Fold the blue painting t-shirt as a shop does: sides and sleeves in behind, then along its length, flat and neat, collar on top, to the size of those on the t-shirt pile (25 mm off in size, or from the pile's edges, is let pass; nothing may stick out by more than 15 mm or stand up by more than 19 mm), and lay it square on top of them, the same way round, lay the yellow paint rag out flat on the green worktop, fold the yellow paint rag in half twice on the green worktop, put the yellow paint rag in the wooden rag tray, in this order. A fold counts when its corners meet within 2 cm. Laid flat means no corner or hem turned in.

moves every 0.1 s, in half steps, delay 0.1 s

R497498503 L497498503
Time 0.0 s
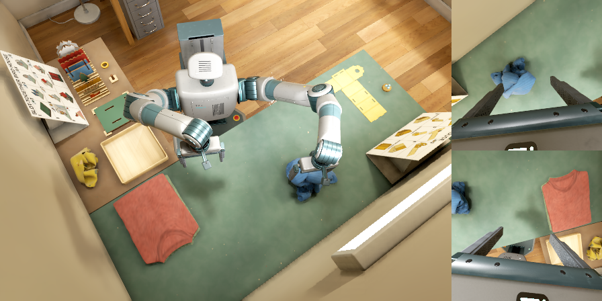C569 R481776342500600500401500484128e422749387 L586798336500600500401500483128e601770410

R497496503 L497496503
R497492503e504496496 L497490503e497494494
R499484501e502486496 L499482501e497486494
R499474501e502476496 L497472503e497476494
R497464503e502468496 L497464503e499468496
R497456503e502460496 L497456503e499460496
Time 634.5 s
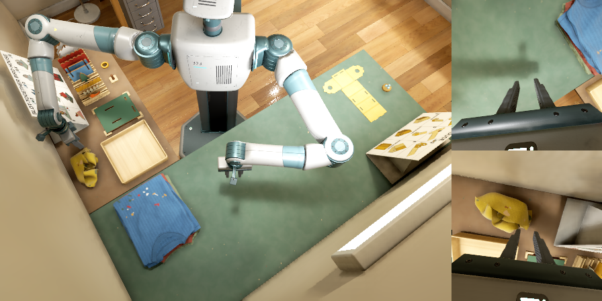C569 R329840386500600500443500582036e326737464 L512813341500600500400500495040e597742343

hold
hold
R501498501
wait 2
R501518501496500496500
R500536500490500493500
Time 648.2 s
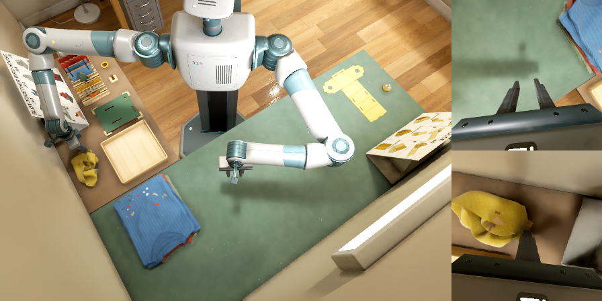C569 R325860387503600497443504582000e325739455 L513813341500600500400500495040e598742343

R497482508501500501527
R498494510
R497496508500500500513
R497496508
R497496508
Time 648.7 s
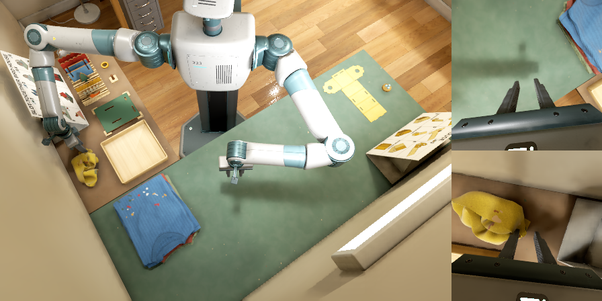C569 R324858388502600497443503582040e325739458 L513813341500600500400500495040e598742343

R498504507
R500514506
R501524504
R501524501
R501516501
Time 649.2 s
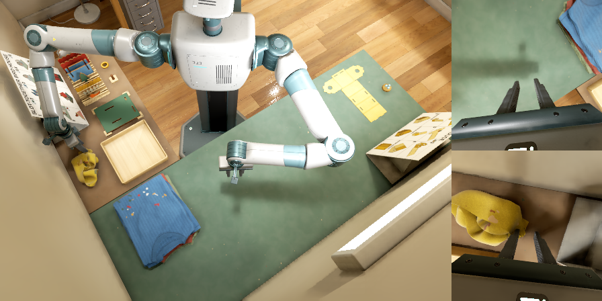C569 R324862389502600497443503582040e325740456 L513813341500600500400500495040e598742343

hold
hold
hold
hold
R501500501500500500495
R503500500500500500490
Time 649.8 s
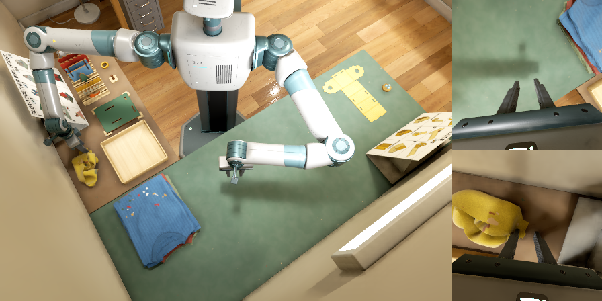C569 R324863389502600497443504582040e325740455 L513813341500600500400500495040e598742343

R503500497
R503500497501500501495
hold
R504500499500500500495
hold
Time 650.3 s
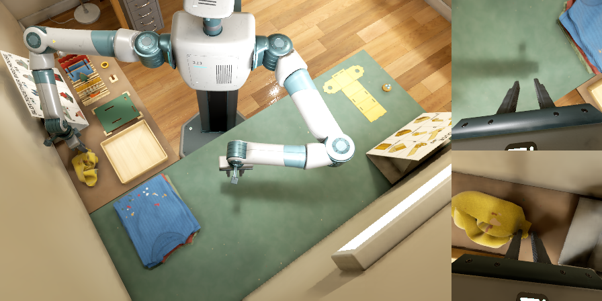C569 R324862388502600497443503582020e325740455 L513813341500600500400500495040e598742343

R504500499500500500495
R504500499
R504500499501500501495
hold
R504502499500500500497
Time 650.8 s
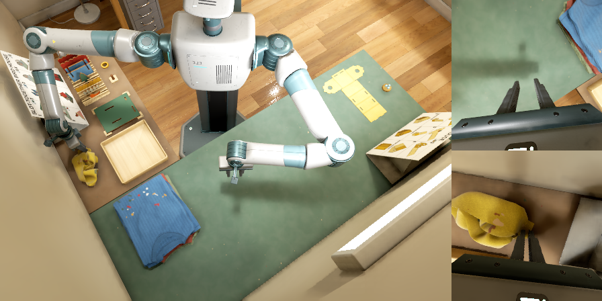C569 R324862388502600497443503582010e325740454 L513813341500600500400500495040e598742343

hold
R504502499500500500495
R506500497
hold
hold
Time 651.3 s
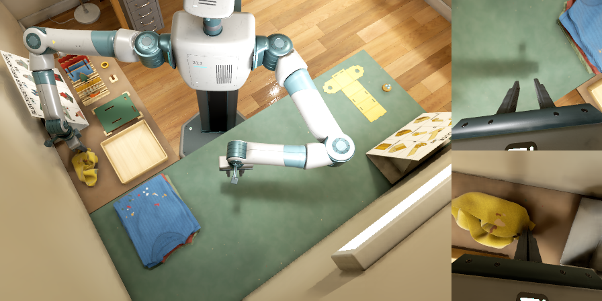C569 R325862387502600497443503582002e325740454 L513813341500600500400500495040e598742343

hold
hold
R503482500501500501500
R501464501503500503500
R501446499503500503500
R501436499504500502500
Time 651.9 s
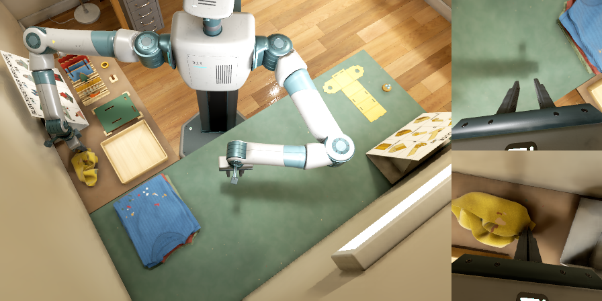C569 R325858387501600499443502582002e325739456 L513813341500600500400500495040e598742343

R506426495504498502500e505500526
R509418489
R512414486501496501500
R512412486500496500500
R513412488500496500500
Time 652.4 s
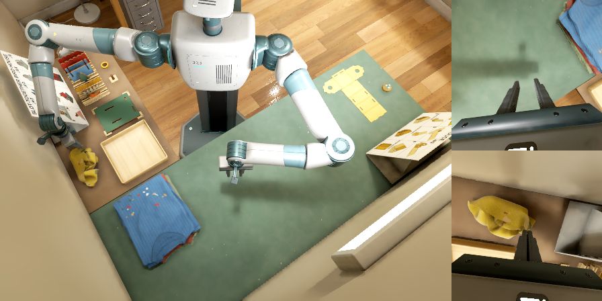C569 R326843385500600500442500581002e326739462 L513813341500600500400500495040e598742343

R513416488500496500500
R510440490
hold
hold
hold
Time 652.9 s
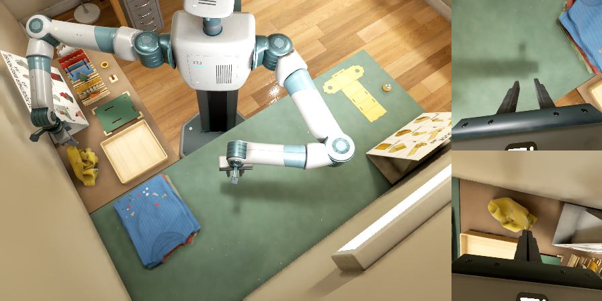C569 R328830382500600500440500580002e326738464 L513813341500600500400500495040e598742343

hold
hold
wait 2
R503492500
R504486499499498501500
R507472496496498504500e503506509
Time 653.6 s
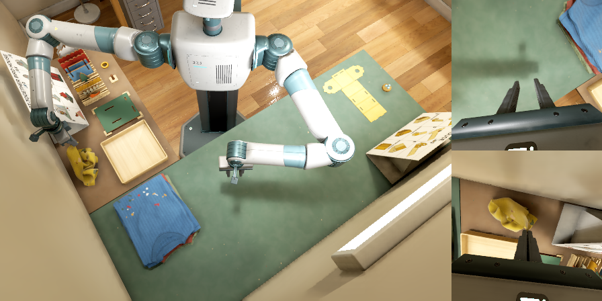C569 R328829382500600500440500580002e326738464 L513813341500600500400500495040e598742343

R509460495496498507500
R514442492493498510500
R517428489491496511500
R525408485488494514500
R527394483487494515500e502504511
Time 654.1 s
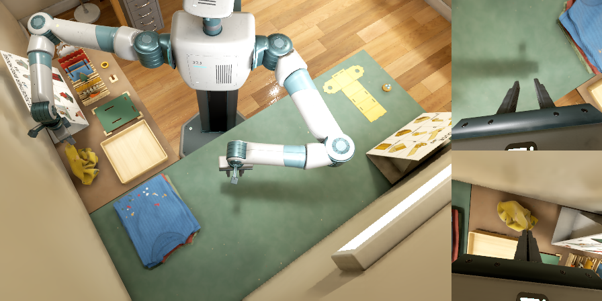C569 R331817380493600494438500578002e327738468 L513813341500600500400500495040e598742343

R529382481487494518500
R529374481485494519500
R528368480482492522500
R526366478479492522500e498504489
R525370480478492523500
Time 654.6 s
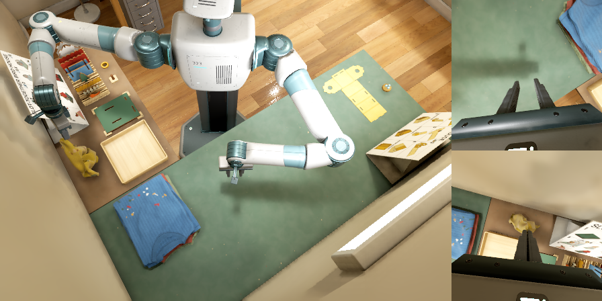C569 R336791375479596481434500575002e328739469 L513813341500600500400500495040e598742343

R525372480476492525500
R525376480476492525500
R525374480476490525500e491498461
R525374480476492525500
R523374481475492526500
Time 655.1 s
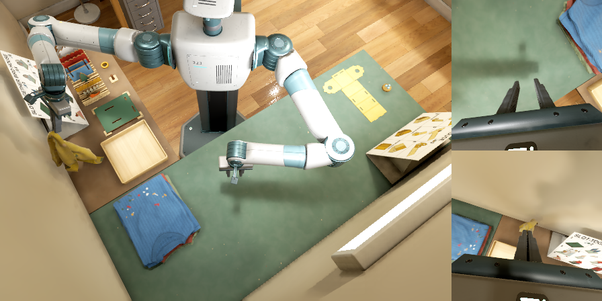C569 R341764370464586463429501571002e326738463 L513813341500600500400500495040e598742343

R525374482475492526500
R526378484476490525500
R529380484477490522500
R529386484475490520500
R527390485477490519500
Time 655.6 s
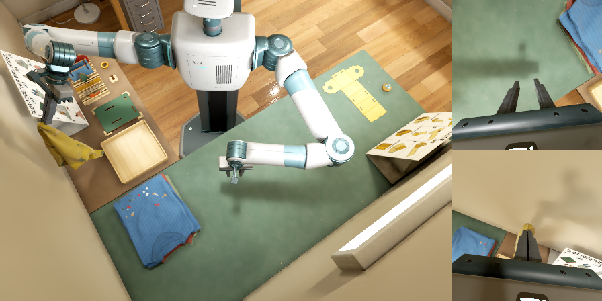C569 R346738366454570446425501566002e324735451 L513813341500600500400500495040e598742343

R524398488478490518500
R519420491483492514500
R513444493488494511500e499482479
R509462495491496508500
R507470499493496507500
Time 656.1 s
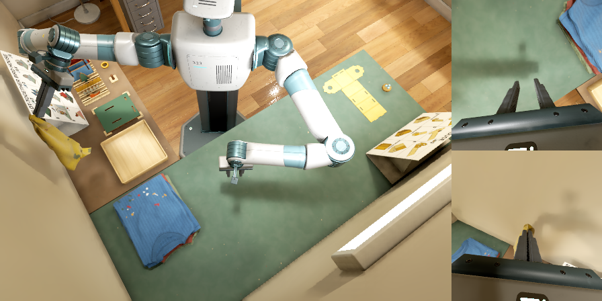C569 R350722364450559436421500561002e324731444 L513813341500600500400500495040e597742343

R507472499494498505500
R509472497494498505500e501494483
R509474497496498504500e501496483
R507478499496498504500e500498489
R506482500496498504500e500500492
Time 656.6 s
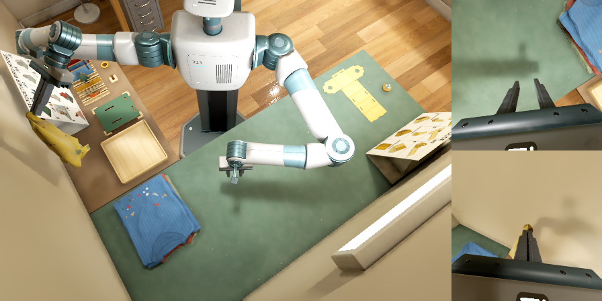C569 R351717363450554433420500560002e324729441 L513813341500600500400500495040e597742343

R504482502e500500494
R504484502496498501500e500500494
R504482502e500500494
R507484502497498503500e500502494
R508482500e500500492
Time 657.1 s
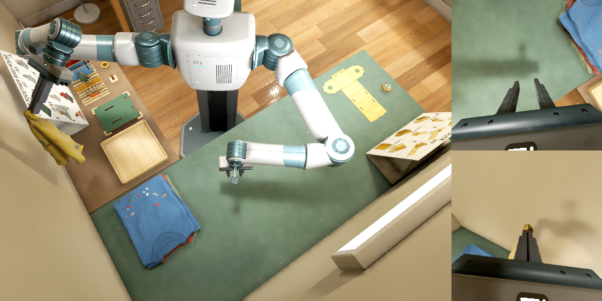C569 R351714362450552431419501559002e324729440 L513813341500600500400500495040e597742343

R508480500496500504500e500500492
R508472500496498504500e516414608
R508468500494498505500
R508464500
R514450498495496510500e523384613
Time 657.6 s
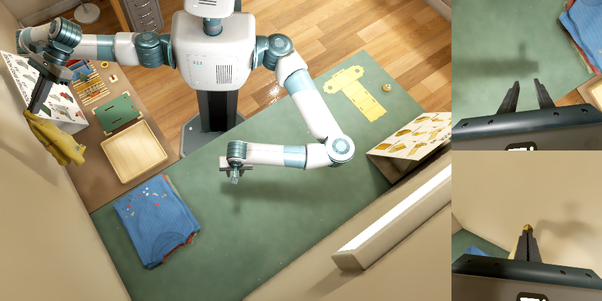C569 R350715363450551430419503559002e324730444 L513813341500600500400500495040e598742343

hold
hold
hold
hold
hold
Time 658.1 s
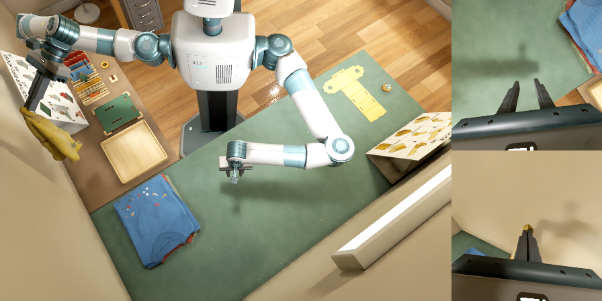C569 R350710363449548429419501559002e326720455 L513813341500600500400500495040e598742343

hold
hold
hold
hold
hold
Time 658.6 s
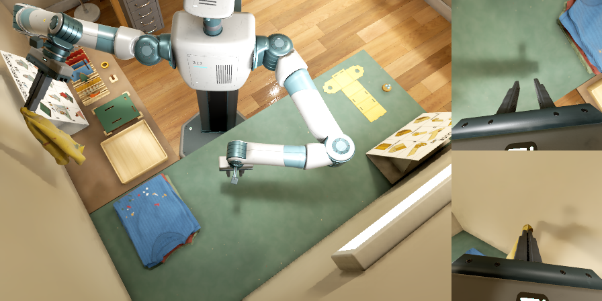C569 R352708362449547428418500557002e327715456 L513813341500600500400500495040e597742343

hold
hold
R505498506
hold
hold
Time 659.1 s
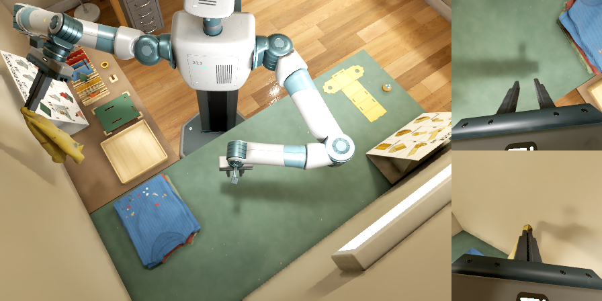C569 R353708362449547428418500557002e327715456 L513813341500600500400500495040e598742343

hold
hold
hold
hold
hold
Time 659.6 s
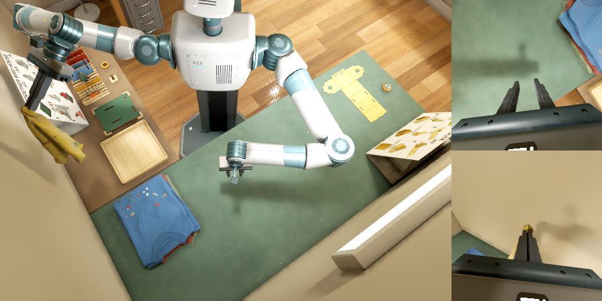C569 R353708362449547428418500557002e327715456 L513813341500600500400500495040e597742343

hold
hold
hold
hold
hold
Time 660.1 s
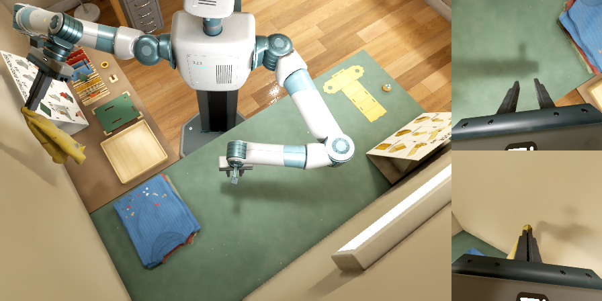C569 R353708362449547428418500557002e327715456 L513813341500600500400500495040e597742343

hold
hold
hold
hold
hold
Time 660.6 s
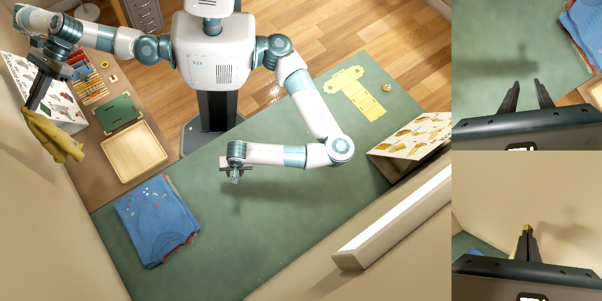C569 R353708362449547428418500557002e327715456 L513813341500600500400500495040e597742343

hold
hold
hold
hold
hold
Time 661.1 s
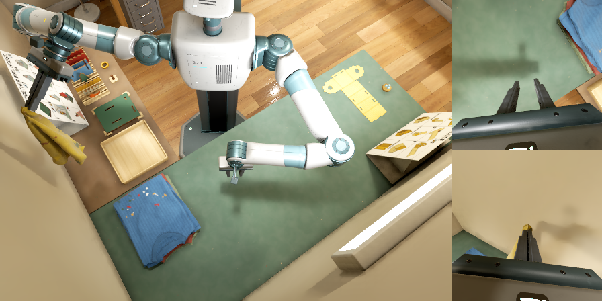C569 R353708362449547428418500557002e327715456 L513813341500600500400500495040e597742343

hold
hold
hold
hold
B499500504
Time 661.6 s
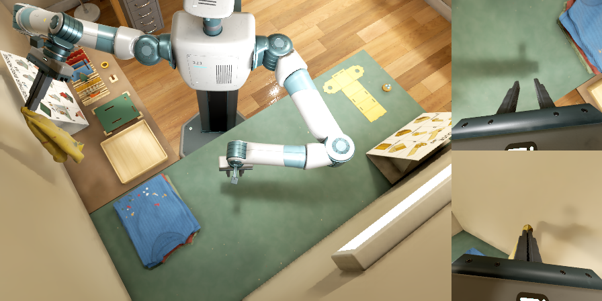C569 R353708362449547428418500557002e327715456 L513813341500600500400500495040e597742343

B497500515
B495501532
B493501548
B490501559
R506496503 B489502566
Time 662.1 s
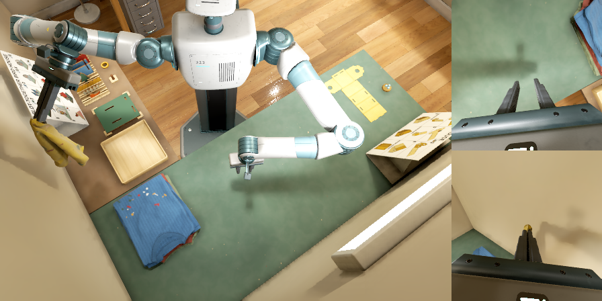C569 R367708347459547422411500546002e329715438 L529813348500600500402500482040e612742361

B489502569
B489501567
B490501560
B492501549
B494501535
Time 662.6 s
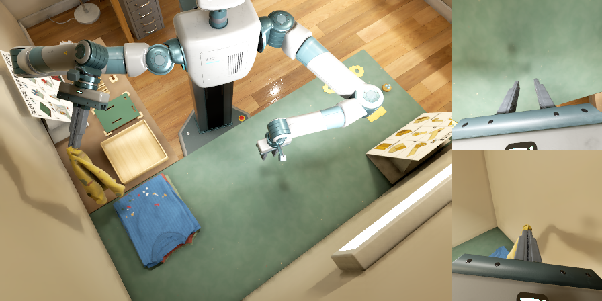C569 R396708328478547415403500525002e339715406 L553813365500600500408500460040e632742396

B497501518
hold
hold
hold
hold
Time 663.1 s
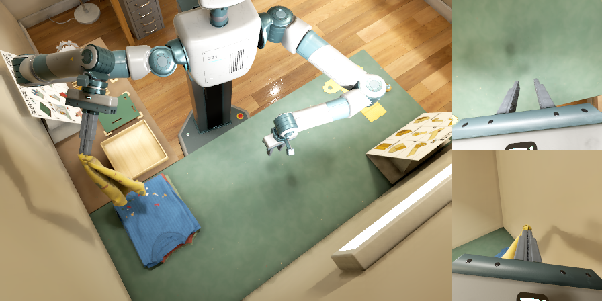C569 R400708325481547414402500521002e341715402 L556813367500600500410500457040e634742402

hold
hold
hold
hold
hold
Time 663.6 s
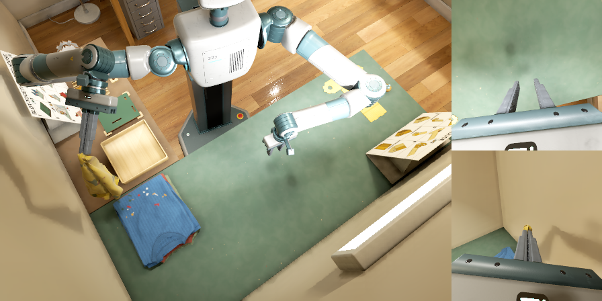C569 R400708325481547414402500522002e341715402 L556813368500600500410500457040e634742402

hold
hold
hold
hold
hold
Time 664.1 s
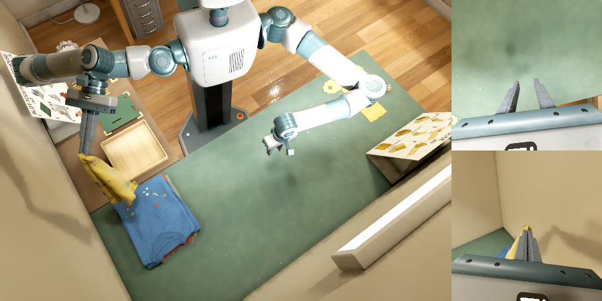C569 R400708325481547414402500522002e341715403 L556813368500600500410500457040e634742402

hold
hold
hold
hold
hold
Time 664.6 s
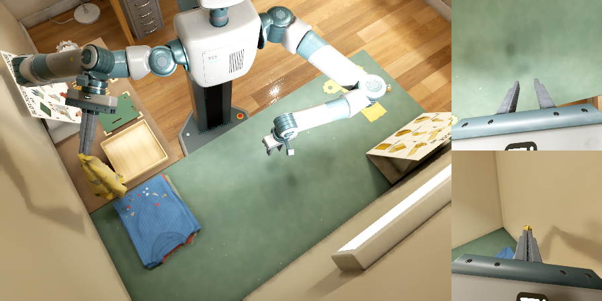C569 R400708325481547414402500522002e341715402 L556813368500600500410500457040e634742402

hold
hold
hold
hold
hold
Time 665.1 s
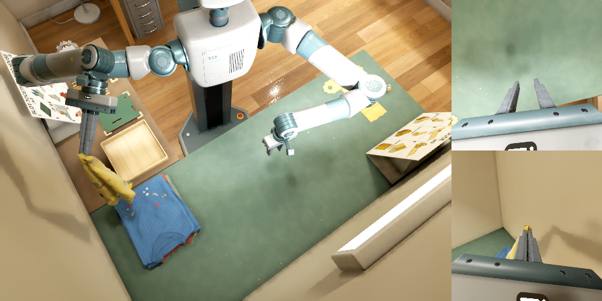C569 R400708325481547414402500522002e341715402 L556813368500600500410500457040e634742402

hold
hold
hold
hold
hold
